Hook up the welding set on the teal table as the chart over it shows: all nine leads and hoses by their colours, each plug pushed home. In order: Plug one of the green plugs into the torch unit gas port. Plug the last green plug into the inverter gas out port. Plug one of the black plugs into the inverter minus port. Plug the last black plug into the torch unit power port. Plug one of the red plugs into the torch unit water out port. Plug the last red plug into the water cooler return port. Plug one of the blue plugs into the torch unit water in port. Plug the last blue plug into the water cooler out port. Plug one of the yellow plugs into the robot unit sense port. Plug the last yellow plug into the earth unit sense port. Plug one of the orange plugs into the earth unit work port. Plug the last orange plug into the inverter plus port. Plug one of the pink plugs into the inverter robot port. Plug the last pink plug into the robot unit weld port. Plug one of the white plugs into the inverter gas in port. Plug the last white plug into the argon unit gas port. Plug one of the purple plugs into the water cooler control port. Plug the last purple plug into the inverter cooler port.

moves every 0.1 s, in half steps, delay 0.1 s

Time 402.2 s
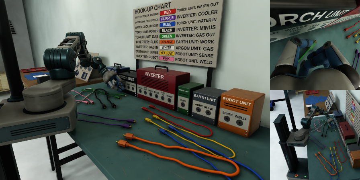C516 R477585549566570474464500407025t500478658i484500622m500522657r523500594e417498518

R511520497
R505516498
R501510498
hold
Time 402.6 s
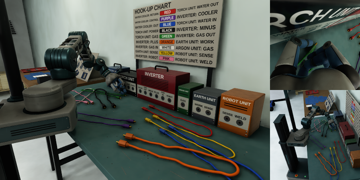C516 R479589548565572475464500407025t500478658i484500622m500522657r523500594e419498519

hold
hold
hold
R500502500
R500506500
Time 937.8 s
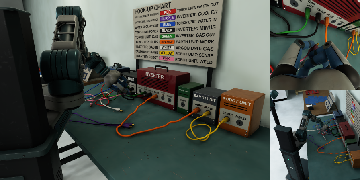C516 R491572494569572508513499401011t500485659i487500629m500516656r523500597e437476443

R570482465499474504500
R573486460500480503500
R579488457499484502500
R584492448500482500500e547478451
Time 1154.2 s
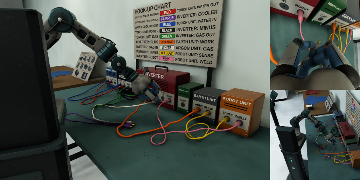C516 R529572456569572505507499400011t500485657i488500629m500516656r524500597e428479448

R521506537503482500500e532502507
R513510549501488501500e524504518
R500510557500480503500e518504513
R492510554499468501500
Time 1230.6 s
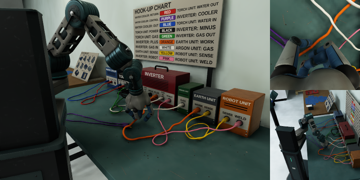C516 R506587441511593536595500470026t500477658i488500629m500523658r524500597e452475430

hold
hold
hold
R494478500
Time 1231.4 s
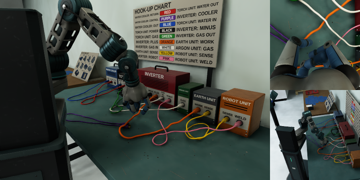C516 R503578441515593535591500459026t500477658i488500629m500523658r524500597e444469433

R475478501503542500500
R469480502504546498500
R465484501504548496500
R460486502505552494500
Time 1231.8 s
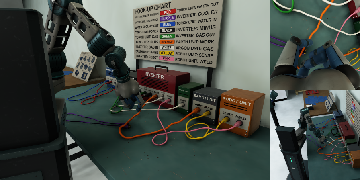C516 R497574441528591530573500432026t500477658i488500629m500523658r524500597e433463436

R458486502505556494500
R453490504505558491500
R453494504505558488500
R453498504506558487500e426486523
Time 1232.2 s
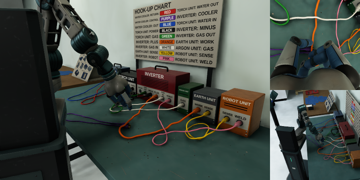C516 R489572441542589521545500411026t500477658i488500629m500523658r524500597e423459440

R453500504505558486500e427494518
R455502505502554486500e437496519
R459506504501550484500e451498518
R466510505498546485500e466506520
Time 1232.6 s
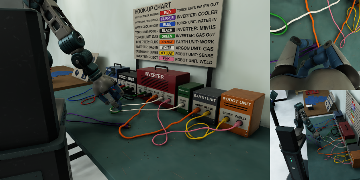C516 R480573442557582502502501400026t500477658i488500629m500523658r524500597e406457445

R468510506498544485500e480512528
R473512506496540483500e499518540
R480516504495536485500e514526550
R489520503494526489500e521530548
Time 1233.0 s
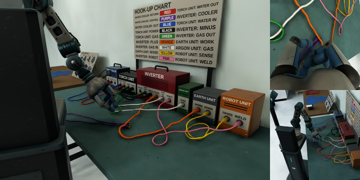C516 R474575442563576485476501403026t500477658i488500629m500523658r524500597e404459449

R493522502495516493500
R497516500497508497500
hold
hold
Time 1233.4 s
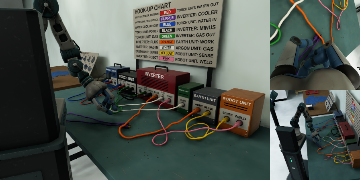C516 R473578442564573477466500406026t500477658i488500629m500523658r524500597e408464457

hold
Rt500507501m500495500
hold
Rt500508500m500495500
Rt500508499m500495500
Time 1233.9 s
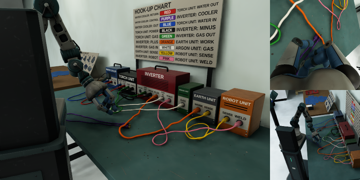C516 R473578442564573477466500406016t500483659i488500629m500519658r524500597e408464457

Rm500495500
Rm500495500
Rm500495500
Rm500496500
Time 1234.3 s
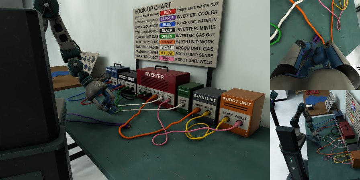C516 R473578442564573477466500406005t500490658i488500629m500514658r524500597e408464457

hold
hold
R494512498501502501500e503508497
R488526492503502508500e502514489
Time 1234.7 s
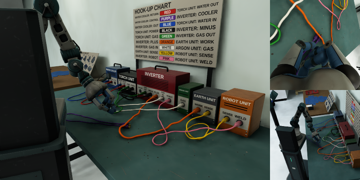C516 R473578442564573477466500406001t500490658i488500629m500510658r524500597e408464457

R490532491507504517500e506506478
R495528493510504525500e513496474
R500528497512506529500e521494476
R501528499512506529500
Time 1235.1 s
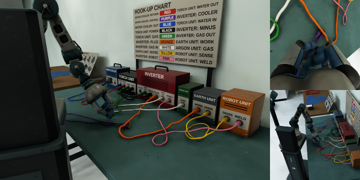C516 R471584440555580478464500407001t500490658i488500629m500510658r524500597e410465453

R500526497510504525500
R501524499510502519500
R501520499506502511500
R500516497
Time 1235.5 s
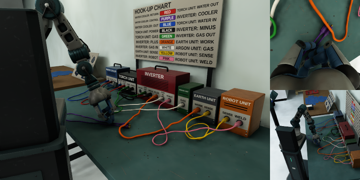C516 R471590440540590483461500408001t500490658i488500629m500510658r524500597e415465450

hold
R499504501
hold
hold
R499504501500498503500
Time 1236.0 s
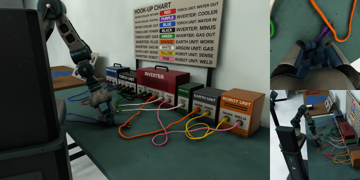C516 R471591440538591484460500408000t500490658i488500629m500509657r524500597e417466450

hold
R489504506
R478504510
R470504513
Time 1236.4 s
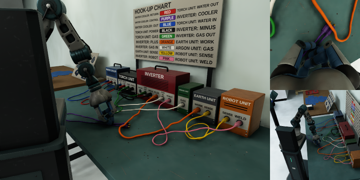C516 R469591441537591484461500408000t500490658i488500629m500509657r524500597e416466450

R468504515
R470504513
R470504513
R470504513
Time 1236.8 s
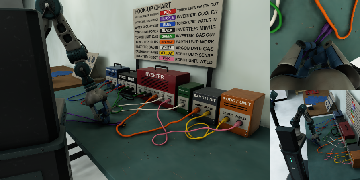C516 R464591443538591484461500408000t500490658i488500629m500508657r524500597e414465452

R467504513e479500503
R468504512e473500500
R471504512e477502501
R482504508
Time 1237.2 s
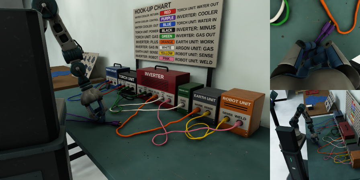C516 R458591445538591484461500408000t500490658i488500629m500508657r524500597e408465452

R490504505
hold
hold
hold
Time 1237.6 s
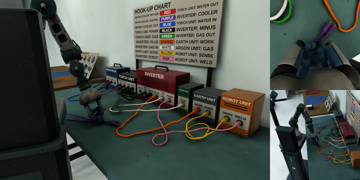C516 R457591446537591484461500408000t500490658i488500629m500508657r524500597e407465453

R503490500
R508478500
R521472497500496497500
R528474496500492497500
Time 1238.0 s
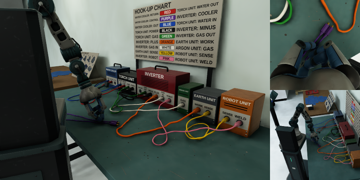C516 R458589446537591484461500408000t500490658i488500629m500509658r524500597e406464452

R532478494500492497500
R522488496
hold
hold
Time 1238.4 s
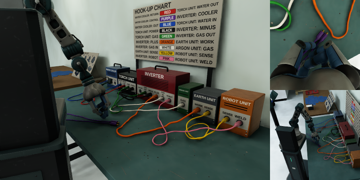C516 R463585445539591486465500406000t500490658i488500629m500510658r524500597e405462450

R507494498499498499500
R515488495497498497500
R522488493500498497500
R522492496500498497500
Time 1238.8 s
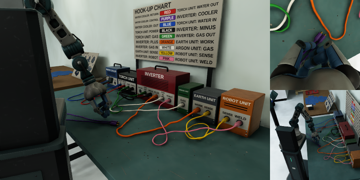C516 R466583444541590485466500406000t500490658i488500629m500510658r524500597e405462449

R514496496
hold
R501500499
hold
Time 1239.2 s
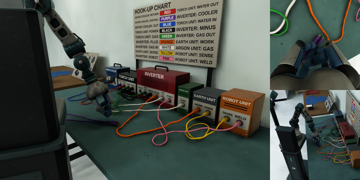C516 R468583444542590485467500406000t500490658i488500629m500510658r524500597e406462449

hold
Rt500502499m500498498
hold
Rm500498499
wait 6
R513502498
R522506496
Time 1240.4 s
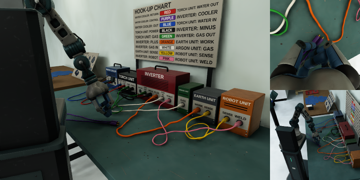C516 R469583444542590485467500406000t500491657i488500629m500509657r524500597e406462449

R527512494501498501500
R524516494
R517518496
R511518497
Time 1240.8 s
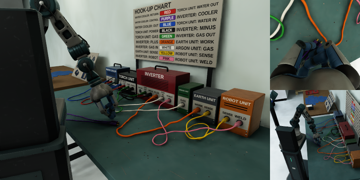C516 R473586443541590486468500405000t500491657i488500629m500509657r524500597e411464449

R506516500
R503514500
hold
hold
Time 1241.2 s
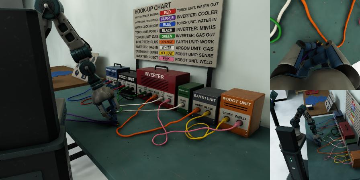C516 R474589442541590486468500405000t500491657i488500629m500509657r524500597e415466449

R500500500
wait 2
R500502500
R500504500
hold
Rm500498498
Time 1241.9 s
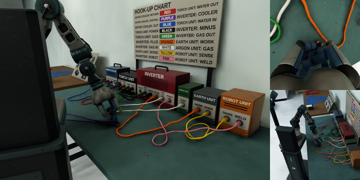C516 R474589442541590486468500405000t500491657i488500629m500508657r524500597e415466449

Rm500497498
Rm500496497
Rm500495497
R500502500t500502499
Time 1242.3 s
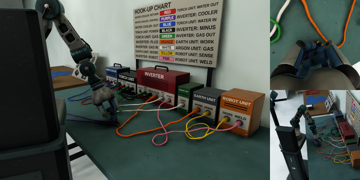C516 R474589442541590486468500405000t500491657i488500629m500508656r524500597e415466449

R500504500m500494498
R500506500t500503498
Rm500494499
Rt500505497m500495499
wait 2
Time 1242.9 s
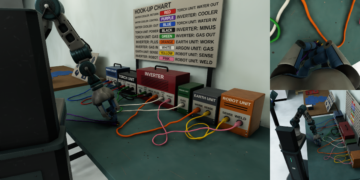C516 R474589442542590486468500405000t500491657i488500629m500507657r524500597e415466450

hold
R500504503
hold
R502502510500496500500
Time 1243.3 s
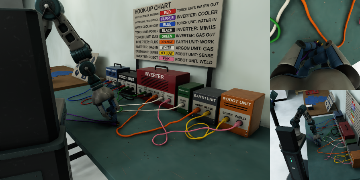C516 R474589442541590486468500405000t500491657i488500629m500508657r524500597e415466450

R505502518500494500500
R506504524500494500500t500500501
R506504524500494500500
R507502522501494501500m500496498
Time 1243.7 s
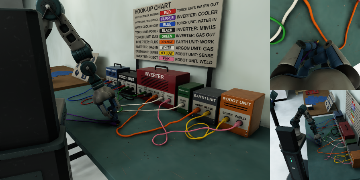C516 R475589446542590487471500404000t500492657i488500629m500508658r524500597e415467451

R507502522501494501500m500497498
R507504522500494500500t500501499
R504504522500494500500m500498498
hold
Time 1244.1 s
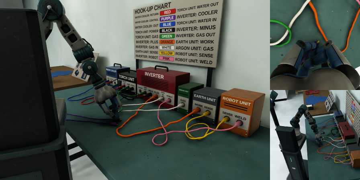C516 R476589450542590489475500403000t500492657i488500629m500509657r524500597e415467453

R502502507t500501499
Rm500498499
hold
Rt500500501m500499498
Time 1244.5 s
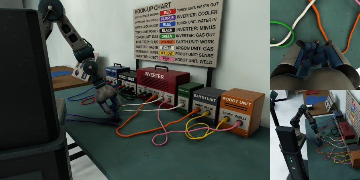C516 R476589451542590489476500403000t500492656i488500629m500509657r524500597e415467453

hold
Rm500499499
R500498500
R501494499t500500499m500499499
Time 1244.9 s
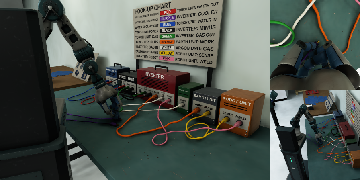C516 R476589451542590490476500403000t500492657i488500629m500510656r524500597e415467453

R501492499
R501494499499502499500
hold
hold
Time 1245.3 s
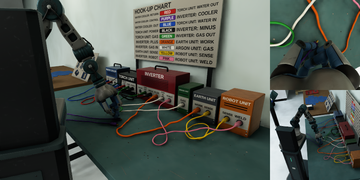C516 R476588451542590489475500403000t500492656i488500629m500510656r524500597e415466453

hold
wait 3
R497490500501500499500
R492480500500500494500
R480478504496500483500
